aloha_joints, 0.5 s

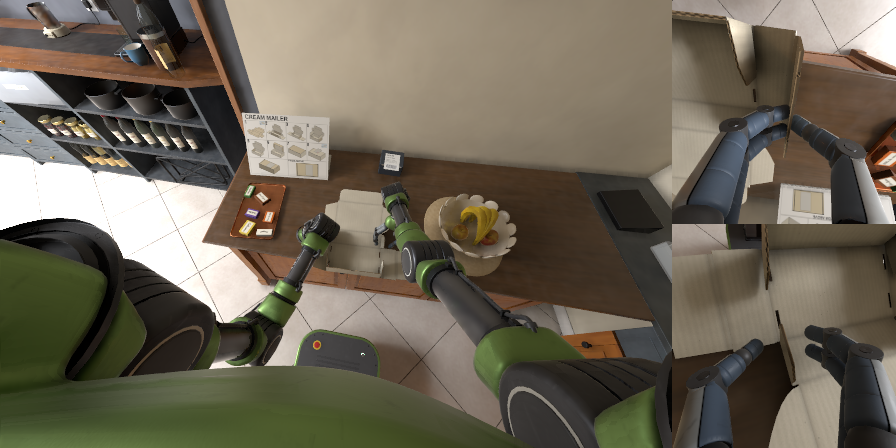R joints -12 38 34 -21 -99 -84, 555 -112 52, -39 25 -88, 6 97 25, 46, tips 0 -32 146, 12 31 147, -12 31 147. L joints -17 -2 100 -38 -99 -72, 483 168 92, 22 -6 -97, -4 100 -7, 0, tips 0 13 143, 12 -1 144, -12 -1 144. Torso joints 764. Base. Camera 101 13 924, 50 9 -86, 18 -98 0
[-0.303, -0.029, 1.754, -0.668, -1.734, -1.252, 0.00, 0.000, 0.013, 0.143, 0.012, -0.001, 0.144, -0.012, -0.001, 0.144, -0.212, 0.672, 0.595, -0.361, -1.725, -1.465, 0.36, 0.000, -0.032, 0.146, 0.012, 0.031, 0.147, -0.012, 0.031, 0.147, 0.764, 0.000, 0.000, 0.000]

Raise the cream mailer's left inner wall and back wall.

[-0.303, -0.029, 1.752, -0.668, -1.734, -1.251, 0.00, 0.000, -0.007, 0.134, 0.012, 0.020, 0.130, -0.012, 0.022, 0.129, -0.213, 0.657, 0.625, -0.362, -1.738, -1.469, 0.36, 0.000, -0.032, 0.146, 0.012, 0.031, 0.147, -0.012, 0.031, 0.147, 0.764, 0.000, 0.000, 0.000]
